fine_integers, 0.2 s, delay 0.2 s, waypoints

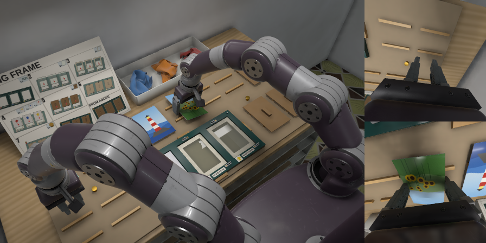R 589 -74 33, 17 0 -99, -2 100 0, 87. L 412 427 112, -1 0 -100, -2 100 0, 30. Base. Camera -20 348 849, 53 -35 -78, -57 -82 -2
58938,-7370,3279,-262,29734,12,8664,41197,42699,11204,284,-31316,47,2952,0,0,0

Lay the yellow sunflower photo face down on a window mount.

58919,-8943,6508,-283,29699,-328,8584,41109,42750,11177,285,-31319,30,2952,-3,8,-5
